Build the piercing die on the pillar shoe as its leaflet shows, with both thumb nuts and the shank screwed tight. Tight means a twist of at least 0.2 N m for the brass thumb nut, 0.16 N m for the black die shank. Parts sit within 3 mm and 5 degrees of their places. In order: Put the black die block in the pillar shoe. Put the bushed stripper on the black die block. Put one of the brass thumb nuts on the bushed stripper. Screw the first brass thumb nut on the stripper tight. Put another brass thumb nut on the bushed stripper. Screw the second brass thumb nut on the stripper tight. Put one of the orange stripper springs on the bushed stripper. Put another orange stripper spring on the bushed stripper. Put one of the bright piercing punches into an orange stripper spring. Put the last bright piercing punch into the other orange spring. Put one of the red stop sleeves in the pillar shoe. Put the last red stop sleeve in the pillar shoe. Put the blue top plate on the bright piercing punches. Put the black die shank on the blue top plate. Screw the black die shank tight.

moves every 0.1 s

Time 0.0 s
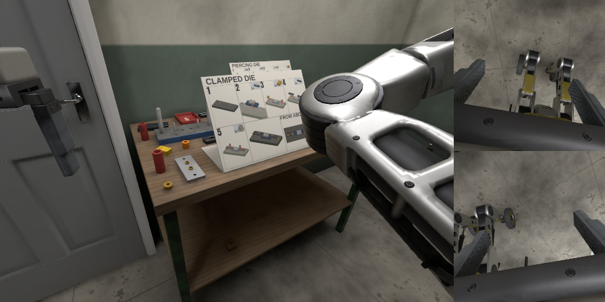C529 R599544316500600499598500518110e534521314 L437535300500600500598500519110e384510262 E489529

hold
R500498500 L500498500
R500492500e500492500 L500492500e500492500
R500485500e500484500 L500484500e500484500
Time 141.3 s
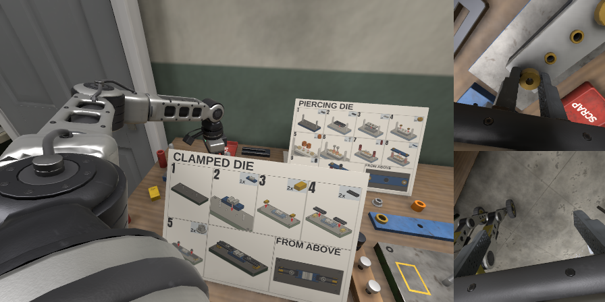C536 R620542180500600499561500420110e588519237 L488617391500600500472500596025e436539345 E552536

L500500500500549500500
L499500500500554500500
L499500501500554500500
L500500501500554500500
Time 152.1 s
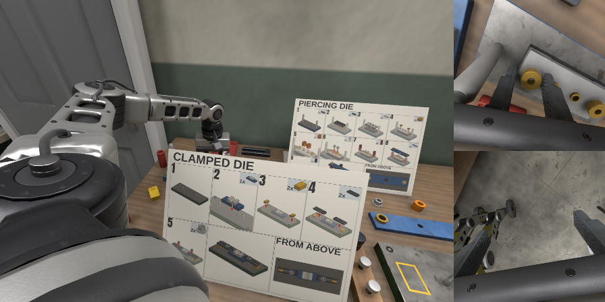C536 R620542180500600499561500420110e588519237 L488618392500600501401500488033e436540345 E552536

L498501498499446500500
L499501499500447500500
L500501500500446500500
L501501500500446500500
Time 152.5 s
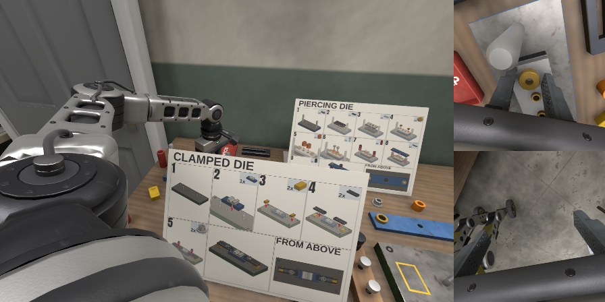C536 R620542180500600499561500420110e588519237 L487618391500600500439500421034e436540345 E552536

L500501501500446500500e501497501
L500501500500447500500
L500501501500447500500
L499501500500446500500
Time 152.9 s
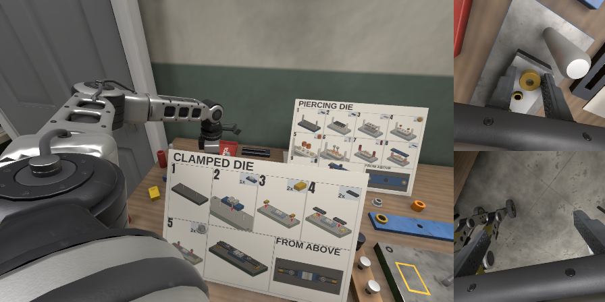C536 R620543180500600499561500420110e588519237 L487618391500600500513500401034e436540345 E552536

L500501500500446500500
L500501500500447500500
L502501501500447500500
L501501500500446500500
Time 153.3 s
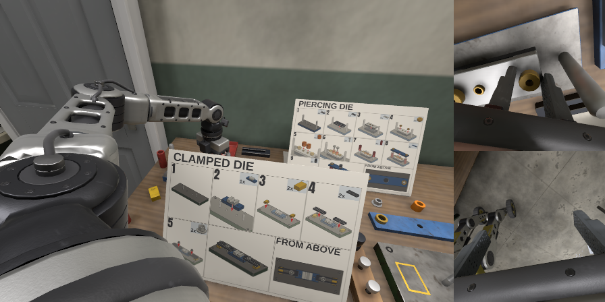C536 R620543180500600499561500420110e588519237 L487618391500600500580500440034e436540345 E552536

L500501499500449500500
L498501496499468500500
L499501498500488500500
L500501500500498500500
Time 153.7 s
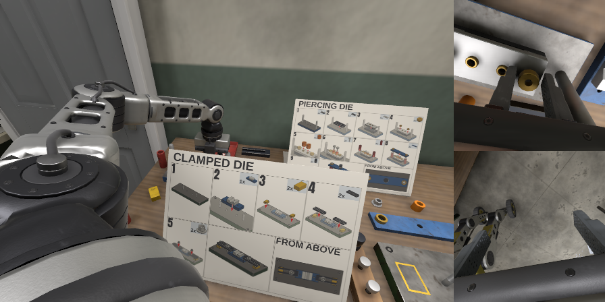C536 R620543180500600499561500420110e588519237 L488618391500600500599500484034e436540345 E552536

hold
L500501500500501500466
hold
hold
